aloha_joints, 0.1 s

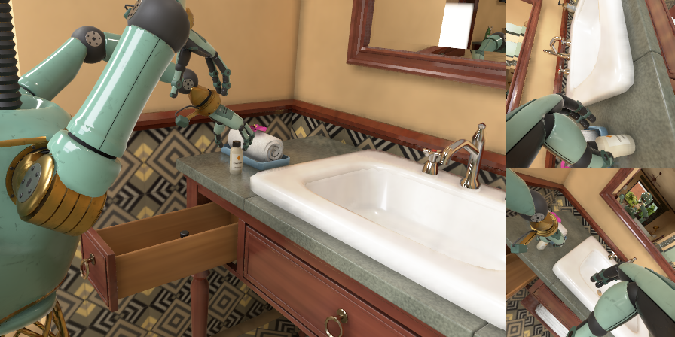R joints 147 4 80 76 111 87 -110, 378 25 457, 0 0 -100, 100 0 0, 81, tips 13 -10 103, 18 89 104, 3 90 105. L joints 132 16 19 74 -33 -17 -34, 571 188 284, 33 33 -88, -73 69 -2, 47, tips 12 -10 105, 18 -68 106, 3 -69 105. Torso joints 553. Camera -52 -711 607, 57 75 -33, 80 -59 5
[2.303, 0.280, 0.327, 1.294, -0.581, -0.302, -0.585, 0.58, 0.012, -0.010, 0.105, 0.018, -0.068, 0.106, 0.003, -0.069, 0.105, 2.567, 0.073, 1.395, 1.329, 1.944, 1.516, -1.927, 1.00, 0.013, -0.010, 0.103, 0.018, 0.089, 0.104, 0.003, 0.090, 0.105, 0.553]

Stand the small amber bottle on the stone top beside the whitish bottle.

[2.411, 0.217, 0.237, 1.498, -0.510, -0.191, -0.407, 0.58, 0.012, -0.010, 0.105, 0.018, -0.068, 0.106, 0.003, -0.069, 0.105, 2.565, 0.070, 1.394, 1.325, 1.943, 1.515, -1.929, 1.00, 0.013, -0.010, 0.103, 0.018, 0.089, 0.104, 0.003, 0.090, 0.105, 0.552]
